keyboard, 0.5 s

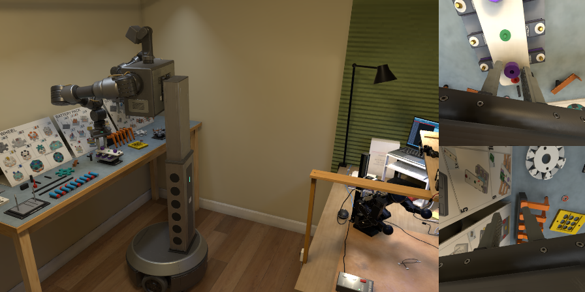R -713 707 2515, 0 100 0, 99 0 -17, 34. L -726 809 2059, 0 100 0, -75 0 -66, 32. Base. Camera 900, 0 36 93, 100 0 0

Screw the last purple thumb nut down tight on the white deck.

L> e3 x32
